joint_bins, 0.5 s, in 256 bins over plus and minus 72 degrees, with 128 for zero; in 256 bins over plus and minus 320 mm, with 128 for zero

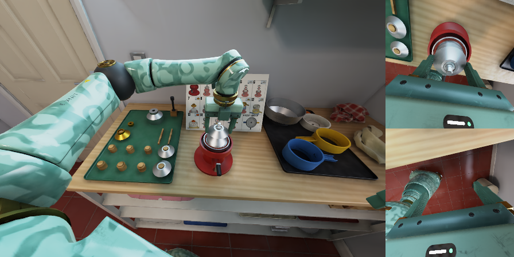R joints 95 71 -72 119 -131 132 -21, 400 -341 216, 0 0 -100, 37 -93 0, 110. L joints 103 22 -89 90 -123 114 50, 500 77 183, 0 0 -100, 34 -94 0, 74. Torso joints 327. Base. Head 23 43. Camera 147 32 508, 67 28 -68, 39 -92 0

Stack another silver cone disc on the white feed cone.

128 128 128 128 128 128 128 255 123 128 127 129 126 124 131 205 128 128 128 128 128 128
